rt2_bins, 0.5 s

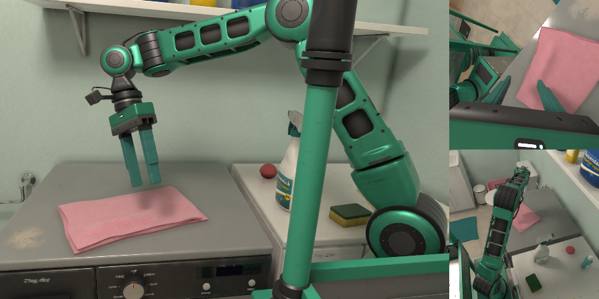R 511 425 971, -33 -22 -92, 76 51 -40, 72. Camera -219 408 1266, 94 -21 -28, -20 -98 7

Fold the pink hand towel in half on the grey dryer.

0 140 113 128 131 124 128 111
